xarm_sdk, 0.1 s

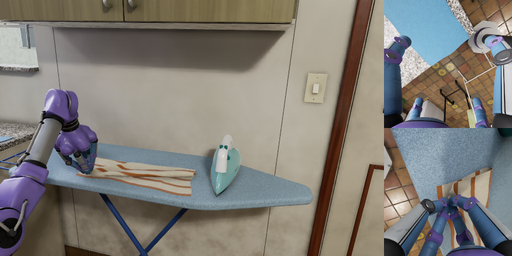R 550 -326 911, 30 -6 -95, 43 -88 19, 0, tips 0 -10 181, 14 1 181, 3 9 183, -8 1 183. L 444 406 1199, 0 0 -100, 0 -100 0, 195, tips 0 110 179, 110 0 179, 0 -110 179, -110 0 179. Camera -268 -806 1345, 95 11 -30, 13 -99 3
right.set_servo_cartesian([549.8, -325.6, 910.9, 168.9, -14.0, 28.5])
right.set_gripper_position(0)
right.move_thumb(0.0, -9.9, 181.2)
right.move_index(14.0, 1.4, 181.0)
right.move_middle(2.5, 8.7, 182.7)
right.move_ring(-8.3, 0.7, 182.8)
left.set_servo_cartesian([444.1, 405.6, 1199.2, -180.0, 0.0, 0.0])
left.set_gripper_position(850)
left.move_thumb(0.0, 109.8, 178.8)
left.move_index(109.9, 0.0, 178.8)
left.move_middle(0.0, -109.9, 178.8)
left.move_ring(-109.9, 0.0, 178.8)

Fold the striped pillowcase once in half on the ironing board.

right.set_gripper_position(90)
right.move_thumb(0.0, -24.0, 179.1)
right.move_index(25.2, 0.3, 178.8)
right.move_middle(0.5, 23.3, 179.1)
right.move_ring(-22.5, -0.3, 180.5)
